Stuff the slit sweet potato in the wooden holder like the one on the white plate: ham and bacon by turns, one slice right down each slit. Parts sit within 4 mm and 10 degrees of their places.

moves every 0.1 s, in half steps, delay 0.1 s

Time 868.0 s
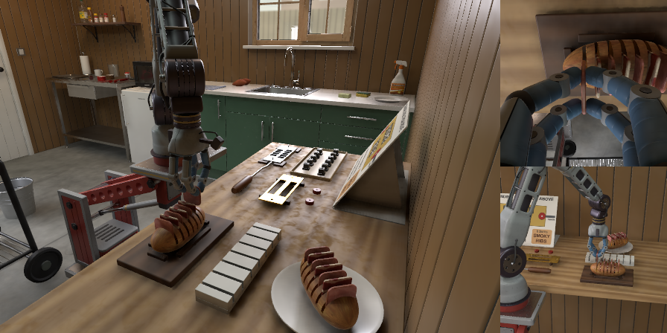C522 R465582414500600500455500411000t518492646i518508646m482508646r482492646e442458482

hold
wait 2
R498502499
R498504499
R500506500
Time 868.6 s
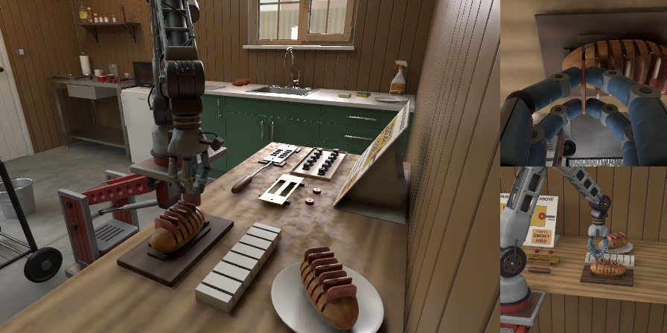C522 R465583413499600500455500411000t518492646i518508646m482508646r482492646e442459482

R501506502
R501508502
R498508501
R500510500
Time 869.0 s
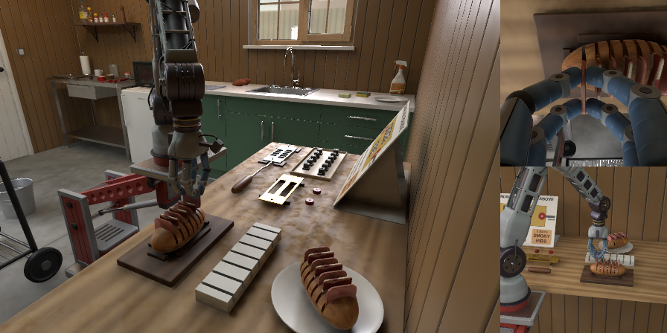C522 R465584414499600500455500411000t518492646i518508646m482508646r482492646e443459481

R500508500
R500510500
R500510500
R500510500
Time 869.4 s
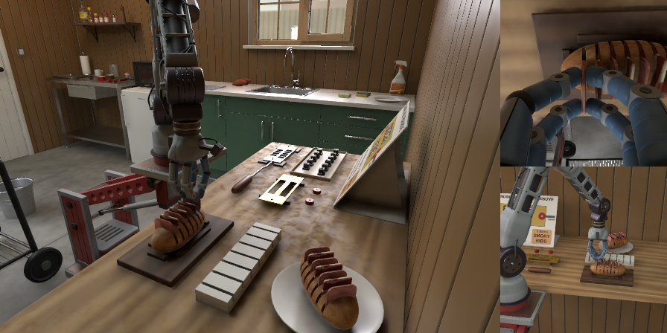C522 R465586414499600500455500411000t518492646i518508646m482508646r482492646e443459480

hold
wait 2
Rt500504499i500495498m500495498r500504498
Rt500501500i500499500m500499500r500501500
R498498501t500499500i500501500m500501500r500499500
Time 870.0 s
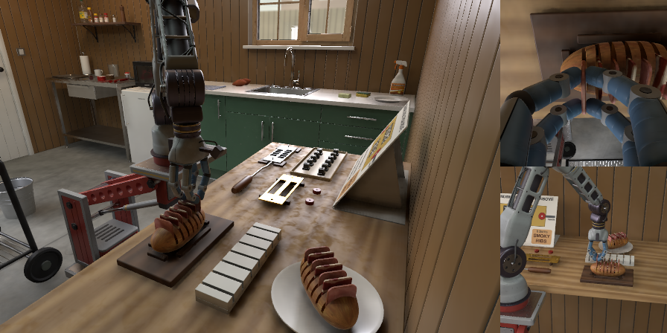C522 R465587414499600500455500411000t518492646i518508646m482508646r482492646e443460479

hold
Rt500499499i500501499m500501499r500499499
Rt500499500m500501500
Rt500498500i500502500m500502500r500498500
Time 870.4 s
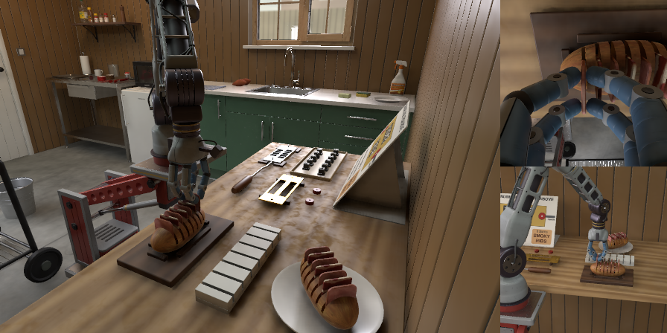C522 R465587414500600500455500411004t518490646i518510646m482510646r482490646e443460479

hold
hold
R502498499t500499500m500501500r500499500
R500494500i500501500r500499500
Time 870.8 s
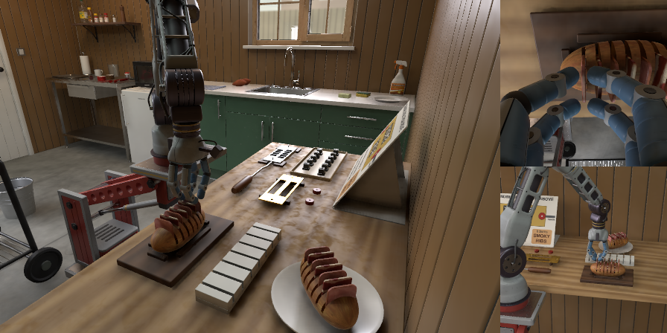C522 R465587414499600500455500411007t518489646i518511646m482511646r482489646e443460479

R498488501t500499500
R498484501
R502480501
R504478499
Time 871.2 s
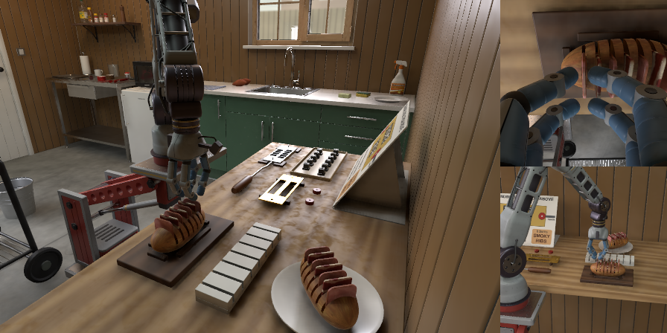C522 R464584414499600500455500411008t518488646i518512646m482512646r482488646e443459481

R502476499
R499478498
R499480498
R500486500
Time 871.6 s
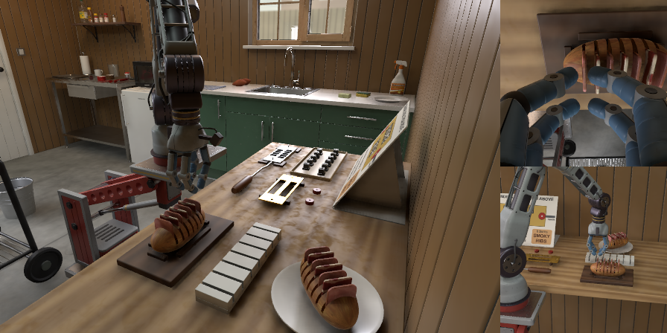C522 R465580414500600500455500411009t518488646i518512646m482512646r482488646e442458483

R500492500
R500496500
R500498500
hold
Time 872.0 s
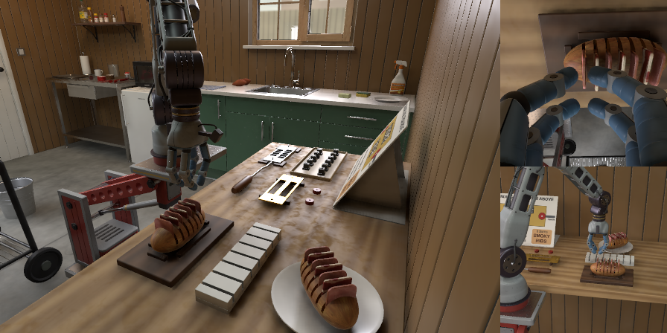C522 R465578414500600500455500411009t518488646i518512646m482512646r482488646e441457484

hold
R501496502t500498500i500502500m500503500r500498500
R501490504t500494500i500506500m500506500r500494500
R504482505t500491500i500509500m500509500r500491500
R506476507t500490500i500511500m500511500r500489500
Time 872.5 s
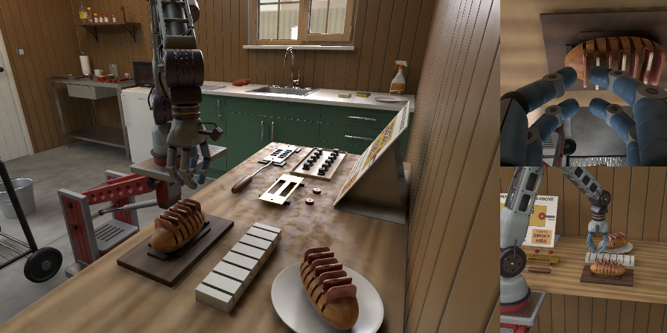C522 R465577414499600500455500411013t518485646i518514646m482514646r482486646e441457485

R505466509t500489500i500512500m500512500r500488500
R503456512t500489500i500512500m500512500r500488500
R504448513t500489500i500512500m500512500r500488500
R506446513t500489500i500512500m500512500r500488500
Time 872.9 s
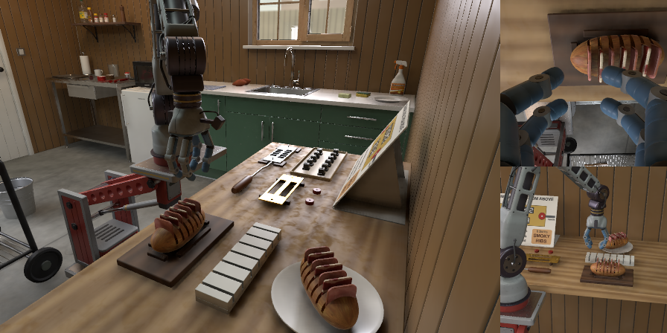C522 R466570416500600500455500411039t518472647i518527646m482527646r482473646e440455490

R508446514t500489500i500512500m500512500r500488500
R512448513t500489500i500512500m500512500r500488500
R512450513t500489500i500512500m500512500r500488500
R508458514t500489500i500512500m500512500r500488500
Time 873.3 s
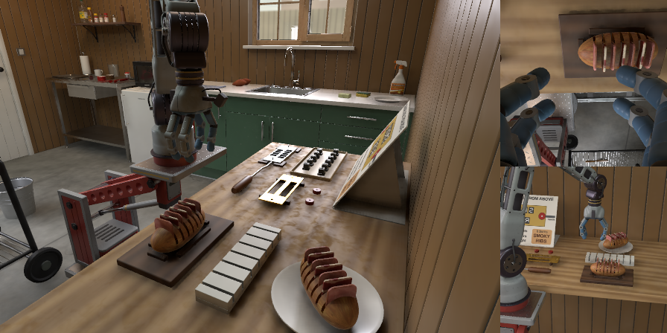C522 R468559419500600500455500411067t518458647i518541647m482541647r482459647e438453497

R506464515t500489500i500512500m500512500r500488500
R505470511t500489500i500511500m500512500r500488500
R504478507t500488500i500511500m500511500r500488500
R502486506t500488500i500511500m500511500r500489500
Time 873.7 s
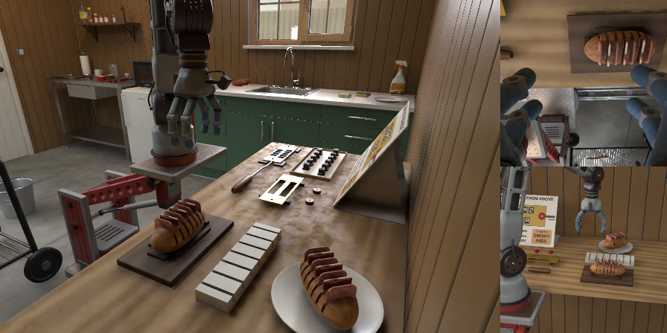C522 R469551421499600500455500411095t518444647i518556647m482556647r482444647e437452502

Rt500489500i500512500m500511500r500489500
R500498500t500489500i500512500m500511500r500489500
R500500500
Rt500497500m500504500
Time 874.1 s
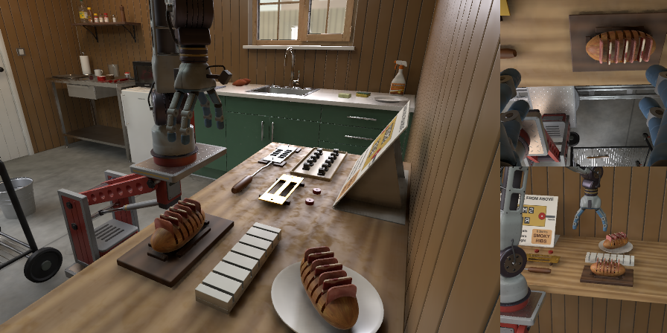C522 R469549422499600500455500411126t518429647i518571647m482570647r482430647e437451503

hold
hold
hold
hold
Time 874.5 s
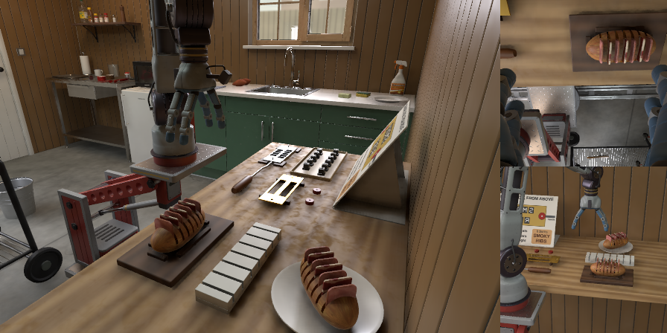C522 R469549422499600500455500411126t518426647i518575647m482574647r482426647e437451503

hold
hold
hold
hold
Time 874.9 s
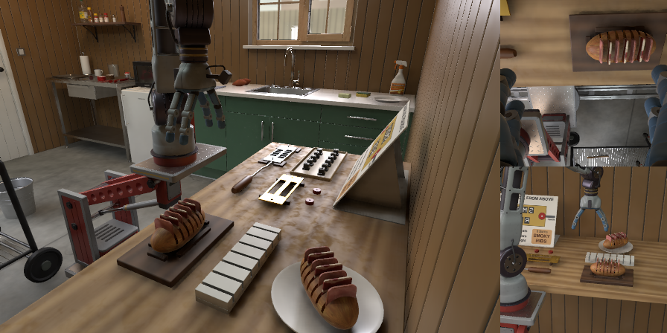C522 R469549422499600500455500411126t518426647i518574647m482574647r482426647e437451503

hold
hold
hold
hold
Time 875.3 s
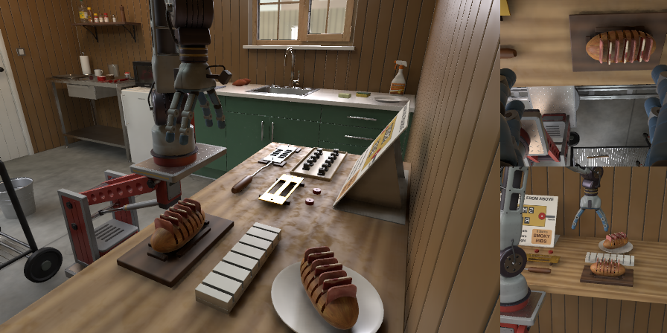C522 R469549422499600500455500411126t518426647i518574647m482574647r482426647e437451503

done
